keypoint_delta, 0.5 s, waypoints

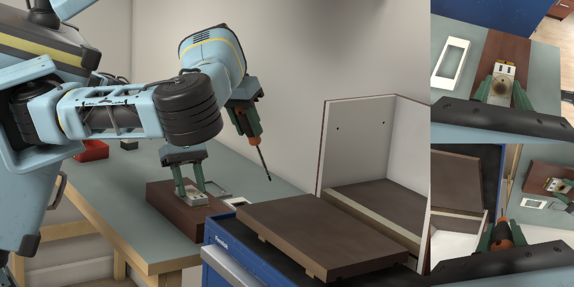R 94 434 1454, 40 89 23, -75 17 64, 33. L -24 657 1648, 28 82 -50, -87 0 -49, 44. Base. Camera 728, 2 31 95, 100 -5 0

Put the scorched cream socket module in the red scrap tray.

R501499500475506522524495480 L499471500510500505493500496 B500500500
